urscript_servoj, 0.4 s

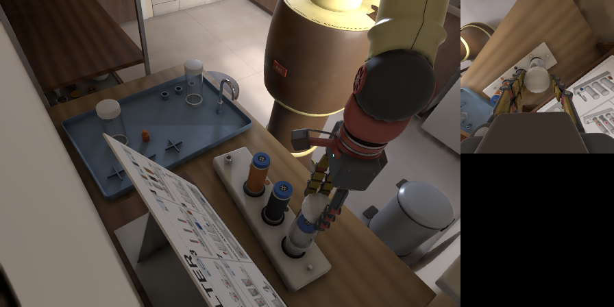R joints -43 35 27 70 0 48 -96, 538 469 235, 0 0 -100, 66 75 0, 57. Torso joints 379. Base. Camera 873 583 720, -42 -48 -77, -81 58 8
servoj([-0.7453, 0.6119, 0.4719, 1.2149, -0.0009, 0.8342, -1.6750])
rq_move(145)
set_torso([0.379])
set_base([0.000, 0.000, 0.0000])

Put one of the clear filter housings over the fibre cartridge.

servoj([-0.7435, 0.6448, 0.4843, 1.2038, 0.0040, 0.8046, -2.6403])
rq_move(167)
